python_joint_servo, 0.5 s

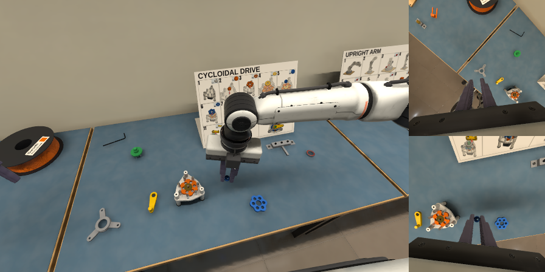R joints 86 35 -100 112 82 -80 -87, 393 -120 94, 0 0 -100, -25 -97 0, 17. L joints 112 73 -86 125 -70 107 -70, 331 311 305, 0 0 -100, 82 -57 0, 21. Torso joints 384. Base. Head -9 48. Camera 148 -12 571, 66 -10 -74, -15 -99 0
right.servo_j([1.501, 0.615, -1.741, 1.962, 1.438, -1.401, -1.525])
right.gripper.move(0.017)
left.servo_j([1.951, 1.279, -1.495, 2.175, -1.222, 1.863, -1.224])
left.gripper.move(0.021)
torso.move(0.384)
base.move(0.000, 0.000, 0.000)
head.move(-0.149, 0.839)

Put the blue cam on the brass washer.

right.servo_j([1.514, 0.260, -1.727, 1.746, 1.490, -1.413, -2.055])
right.gripper.move(0.013)
left.servo_j([1.947, 1.282, -1.498, 2.178, -1.226, 1.857, -1.226])
torso.move(0.386)
head.move(-0.151, 0.838)
